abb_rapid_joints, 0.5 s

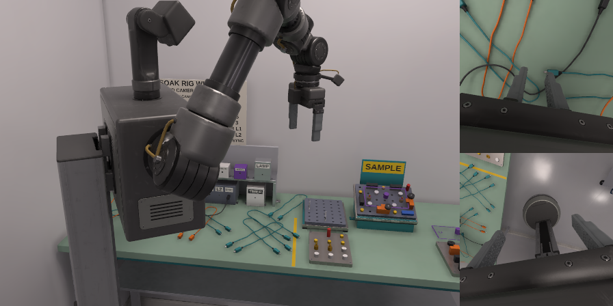R joints 153 -4 -135 101 -28 53 -160, 457 -29 558, 0 0 -100, 0 -100 0, 110. L joints 75 31 122 76 72 3 -142, 283 628 104, -13 -19 -97, -84 53 1, 30. Torso joints 920. Base. Camera -119 -993 883, 33 88 -33, 94 -35 0
T_ROB_R: MoveAbsJ [152.9,-3.8,-135.2,101.0,-27.8,53.3,-160.5], vmax, fine, tool0;
T_ROB_R: g_MoveTo 110.0;
T_ROB_L: MoveAbsJ [74.7,31.0,121.6,76.2,72.0,3.1,-141.7], vmax, fine, tool0;
T_ROB_L: g_MoveTo 29.8;
Set_torso [920.4];
Set_base [0.0,0.0,0.0];

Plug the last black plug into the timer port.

T_ROB_R: MoveAbsJ [152.9,-3.8,-135.2,100.9,-27.9,53.5,-160.5], vmax, fine, tool0;
T_ROB_L: MoveAbsJ [63.4,48.3,140.1,58.2,76.9,28.7,-142.4], vmax, fine, tool0;
Set_base [0.2,0.0,0.0];
